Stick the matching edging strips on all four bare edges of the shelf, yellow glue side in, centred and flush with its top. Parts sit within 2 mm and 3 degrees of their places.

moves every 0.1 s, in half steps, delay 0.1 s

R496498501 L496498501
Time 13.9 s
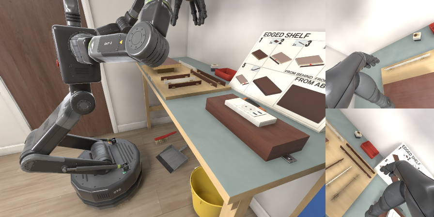C529 R526497415502600499585498553096t515488623i521606624m504606625r487607622l472604602e493512359 L510495531498600501415498447096t515512623i521394624m504394625r487393622l472396602e434498545

hold
Ri501500500r500489501l500498501
Ri502500500m501500500r500458494l502476507
Ri502500500m502500500r502437467l506446496
Rm502500500r503450448l507439468
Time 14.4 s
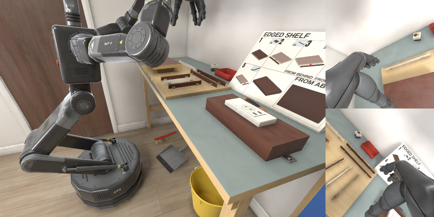C529 R526497415502600499585498553096t515488623i523605624m505606625r488562613l474576609e493512359 L510495531498600501415498447096t515512623i521394624m504394625r487393622l472396602e434498545

Rl505462455
Rl501489465
Rl500500486
Rr500501495l501500495
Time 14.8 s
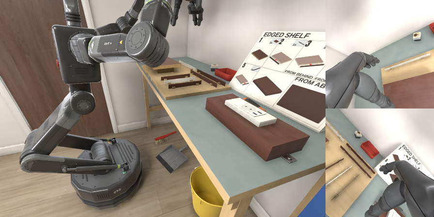C529 R526497415502600499585498553096t515488623i523606624m506606625r490539571l478538564e493512359 L510495531498600501415498447096t515512623i521394624m504394625r487393622l472396602e434498545

Rl501501497 Lm500502500
Rr500500498l501500498 Li498500500m500519499r500511501l500502501
Rr500500499l500501499 Li496500500m500544485r500542494l502524507
Li495500500m501555462r502563467l506554496
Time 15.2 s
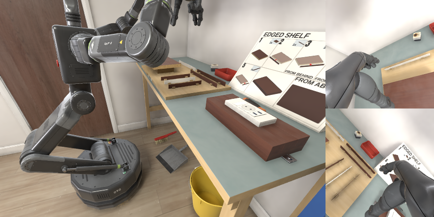C529 R526497415502600499585498553096t515488623i523606624m506606625r490540567l479538560e493512359 L510495531498600501415498447091t515512623i519394624m504417622r487410622l472403606e434498545

Lm502540457r503550448l507561468
Li498500500m502517469l505538455
Lm501504488l501511465
Lm500501494l500500486
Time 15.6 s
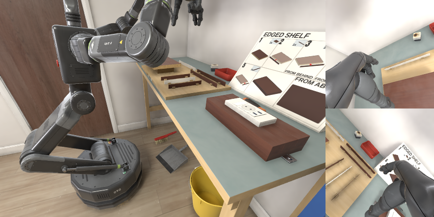C529 R526497415502600499585498553096t515488623i523606624m506606625r490540566l479539560e493512359 L510495531498600501415498447071t515512623i516395624m506456580r490460572l479463570e434498545

Lm500500496r500500495l501500495
R498498500 L498500500l501499497
Re494496493 Lm500500498r500500498l501500498e500498498
Re487490486 Lr500500499l500499499e496496501
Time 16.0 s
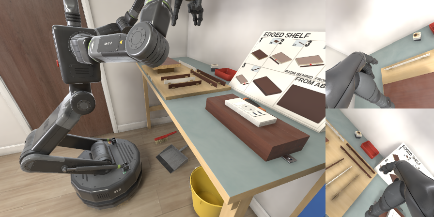C529 R526497415502600499585499553096t515488623i523606624m506606625r490540566l479539560e492512359 L510495531497600501415498447072t515512623i515394624m506456575r490460567l479462560e434498545

R496498501e481484479 L496498501e492492502
R496500501e476480474 Le492490502
Re472474471 L496500503e490488502
Re469470470 Le488488502
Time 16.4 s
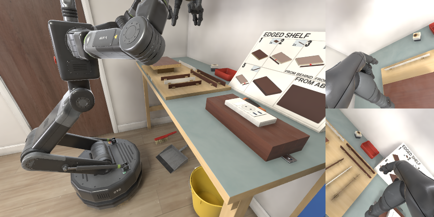C529 R526497415502600499585499553096t515488623i523606624m506606625r490540566l479539560e488508354 L510495531498600501415498447072t515512623i515394624m506457574r490460566l479461560e432496545

Re469466470 Le488486502
Re469466470 Le488484502
R496498501e470466473 L496500501e490486502
Re472466475 Le490484500
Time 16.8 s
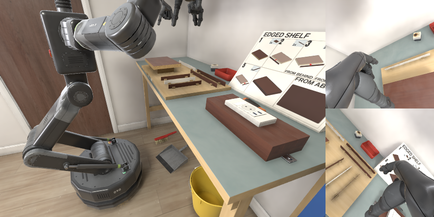C529 R526497415502600499585499553096t515488623i523606624m506606625r490540566l479539560e483501349 L510495531498600501415498447072t515512623i515394624m506457574r490460566l479461560e430493546

R496496501e477470478 L496496501e492486500
Re482476483 Le494490499
R496496501 L498498500
hold
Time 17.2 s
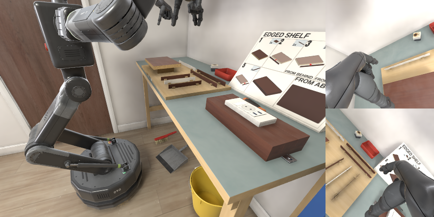C529 R526497415502600499584499553096t515488623i523606624m506606625r490540566l479539560e479496346 L510495531498600501415498447072t515512623i515394624m506457574r490460566l479461560e428491546

hold
L496496501
hold
R496496501
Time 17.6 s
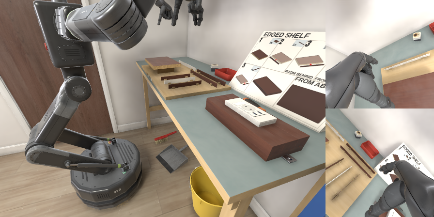C529 R526497415502600499585499553096t515488623i523606624m506606625r490540566l479539560e479496346 L510495531498600501415498447072t515512623i515394624m506457574r490460566l479461560e429491546

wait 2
R498496502502500498500e495492497
R503494504503502495500e492496491
R507492505505504493500e493492493
R512492508508504490500
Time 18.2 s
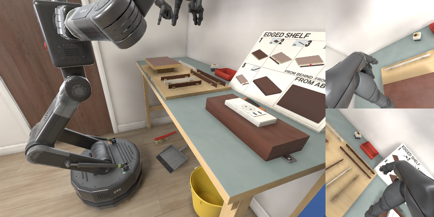C529 R527496415503600500585497553096t515488623i523606624m506606625r490540566l479539560e479496345 L510495531498600501415498447072t515512623i515394624m506457574r490460566l479461560e428490546

R519488512512506487500
R523486514513506485500
R526480515517506482500e489494488
R528478515520506480500e482492483
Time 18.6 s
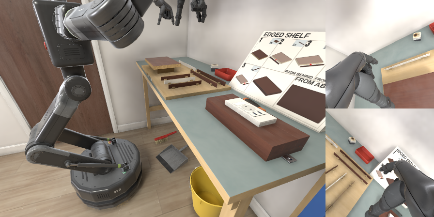C529 R531494418512599508586485549096t515488623i523606624m506606625r490540566l479539560e477495344 L510495531498600501415498447072t515512623i515394624m506457574r490460566l479461560e428491546

R530474516521506475500e480492482
R532470518523506473500e482496481
R530464518527504470500e478494482
R530462518528502470500e477498478
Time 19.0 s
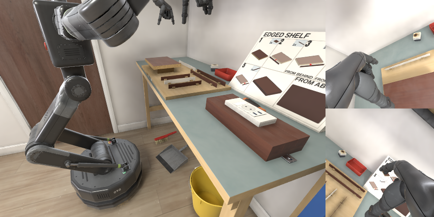C529 R538490421528594521584465542096t515488623i523606624m506606625r490540566l479539560e474494341 L510495531498600501415498447072t515512623i515394624m506457574r490460566l479461560e428491546

R526458517530500467500e475498479
R522452518529496463500e474498481
R516448519531492461500
R510442520530488459500
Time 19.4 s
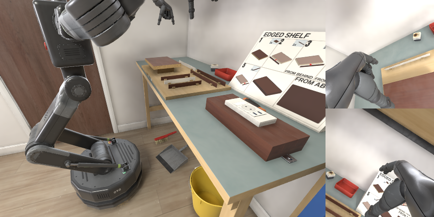C529 R545481425547579539573440534096t515488623i523606624m506606625r490540566l479539560e470494337 L510495531498600501415498447072t515512623i515394624m506457574r490460566l479461560e428491546

R503440524528484457500
R493438528526480456500
R484438534523474452500
R473442538516468450500
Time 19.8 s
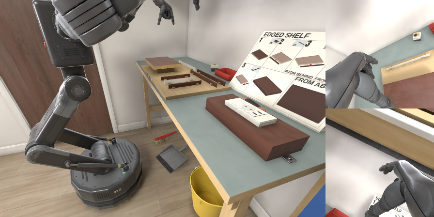C529 R546469430561555558549417527096t515488623i523606624m506606625r490540566l479539560e467493335 L510495531498600501415498447072t515512623i515394624m506457574r490460566l479461560e428491546

R462450545510464447500
R449460551503458444500
R438476558497454444500
R430494557487450448500e522504516
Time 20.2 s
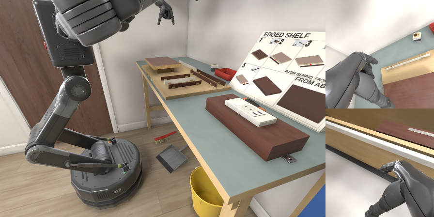C529 R538461440559530575510405530096t515488623i523606624m506606625r490540566l479539560e469494336 L510495531498600501415498447072t515512623i515394624m506457574r490460566l479461560e428491546

R422518557477446450500
R417542552470444453500
R417564542465444458500
R418580529458444464500
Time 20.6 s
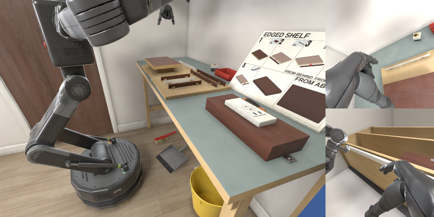C529 R525464449542525588472412538096t515488623i523606624m506606625r490540566l479539560e472495339 L510495531498600501415498447072t515512623i515394624m506457574r490460566l479461560e428490546

R425594513451446469500
R430604498446448476500
R441610480441452481500e506450509 Le502500500
R452606465440458484500e504444507
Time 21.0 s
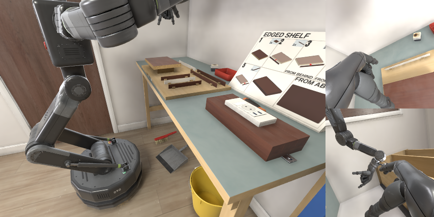C529 R509485451514549586437437546096t515488623i523606624m506606625r490540566l479539560e476495343 L510495531498600501415498447072t515512623i515394624m506457574r490460566l479461560e428490546

R458610445432458485500e502442508
R460624423421456485500e504456507
R469614408418462488500e506466511
R484584413429472494500e506476509
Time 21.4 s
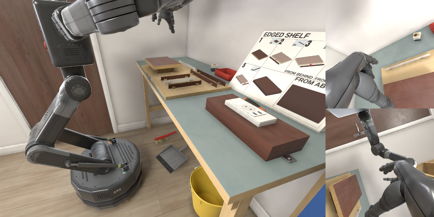C529 R502505441501578563421462548096t515488623i523606624m506606625r490540566l479539560e477487344 L510495531498600501415498447072t515512623i515394624m506457574r490460566l479461560e428491546

R493558426442482498500e508484511
R496546429446486497500e506484509
R498534433452488496500e503486505
R500524441459492498500e503488505
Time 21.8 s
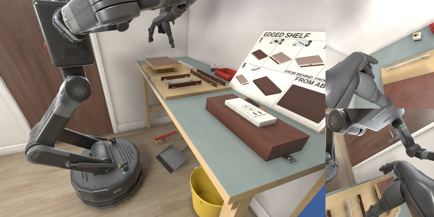C529 R502517424499596530414484548096t515488623i523606624m506606625r490540566l479539560e478485345 L510495531498600501415498447072t515512623i515394624m506457574r490460566l479461560e429491546

R500518449465494499500
R500512459471496498500
R499506467477496499500
R499502478484498499500
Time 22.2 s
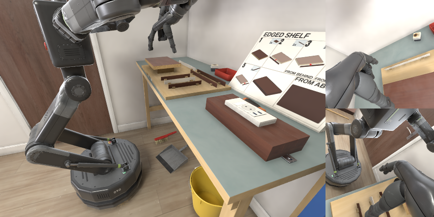C529 R502521415499599510412494547096t515488623i523606624m506606625r490540566l479539560e478484346 L510495531498600501415498447072t515512623i515394624m506457574r490460566l479461560e429491546

hold
hold
R498498500
hold
hold
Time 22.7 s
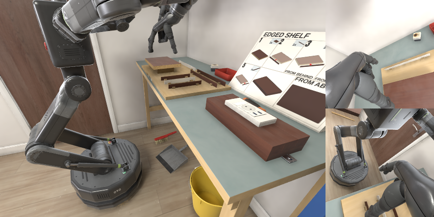C529 R503521411499600503412498547096t515488623i523606624m506606625r490540566l479539560e478483346 L510495531498600501415498447072t515512623i515394624m506457574r490460566l479461560e428491546

hold
hold
R494496501
R492494502
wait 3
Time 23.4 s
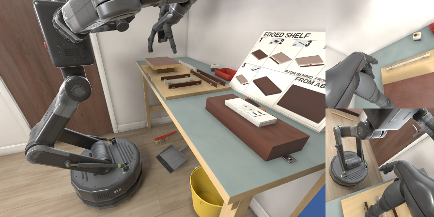C529 R502521412499600503412498547096t515488623i523606624m506606625r490540566l479539560e478483346 L510495531498600501415498447072t515512623i515394624m506457574r490460566l479461560e428491546

B500499502
B499495508
R498498500 B498487519
B497479531
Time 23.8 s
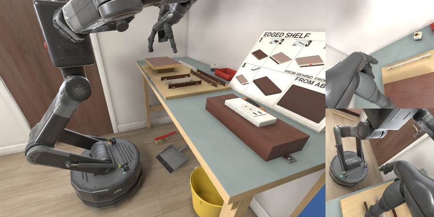C529 R504521413499600503411498545096t515488623i523606624m506606625r490540566l479539560e482483346 L509495532498600500417498445072t515512623i515394624m506457574r490460566l479461560e427491545

B497472542
B496466551
B496459561
B496455568
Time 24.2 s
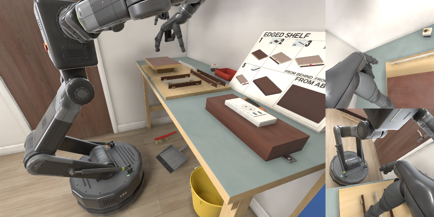C529 R513521416499600503406498533096t515488623i523606624m506606625r490540566l479539560e495483347 L503495536498600500424498435072t515512623i515394624m506457574r490460566l479461560e421491540

B496451573
B495449577
B495447580
B495446581
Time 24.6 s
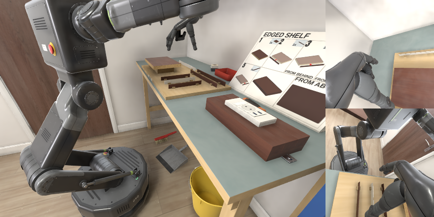C529 R527521426498600502401498512096t515488623i523606624m506606625r490540566l479539560e524483355 L491495540497600500440498420072t515512623i515394624m506457574r490460566l479461560e411491527

B496446580
B496449576
B496453572
B496457566
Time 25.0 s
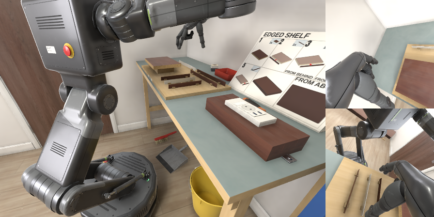C529 R539521439497600502401498489096t515488623i523606624m506606625r490540566l479539560e553483370 L478495542498600499460498408072t515512623i515394624m506457574r490460566l479461560e402491511

B496461559
B496468548
B496474539
B497481529
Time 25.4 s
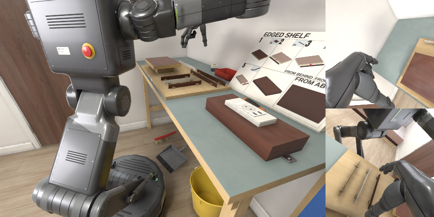C529 R546521452497600501404498472096t515488623i523606624m506606625r490540566l479539560e574483388 L468495542498600499477498403072t515512623i515394624m506457574r490460566l479461560e398491496

B499488518
hold
hold
hold
